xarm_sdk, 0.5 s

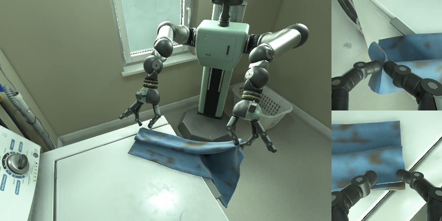R 850 -161 987, 56 4 -82, 5 -100 -1, 25, tips 0 -22 145, 23 99 132, 0 20 146, -23 102 130. L 847 198 1018, 73 -3 -69, -5 -100 0, 1, tips 0 5 141, 23 -103 129, 0 -14 143, -23 -103 128. Camera 1307 128 1537, -68 -29 -67, -37 93 -3
right.set_servo_cartesian([850.3, -160.9, 986.5, -179.1, -34.5, 2.6])
right.set_gripper_position(165)
right.move_thumb(0.0, -22.0, 144.9)
right.move_index(23.0, 99.5, 131.9)
right.move_middle(0.0, 20.3, 146.4)
right.move_ring(-23.0, 101.6, 130.1)
left.set_servo_cartesian([847.0, 198.2, 1018.3, -179.6, -46.6, -3.1])
left.set_gripper_position(6)
left.move_thumb(0.0, 5.0, 141.2)
left.move_index(23.0, -103.2, 128.7)
left.move_middle(0.0, -13.6, 143.1)
left.move_ring(-23.0, -103.1, 128.3)

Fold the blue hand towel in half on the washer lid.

right.set_servo_cartesian([860.5, -162.2, 945.4, -179.1, -35.2, 4.1])
right.set_gripper_position(166)
right.move_thumb(0.0, -22.1, 145.1)
right.move_index(23.0, 103.8, 127.7)
right.move_middle(0.0, 19.9, 146.3)
right.move_ring(-23.0, 103.2, 129.5)
left.set_servo_cartesian([847.1, 197.7, 1018.4, -179.6, -46.6, -3.1])
left.set_gripper_position(0)
left.move_thumb(0.0, -6.7, 134.6)
left.move_index(23.0, -104.1, 127.5)
left.move_middle(0.0, 2.5, 136.0)
left.move_ring(-23.0, -103.2, 128.2)
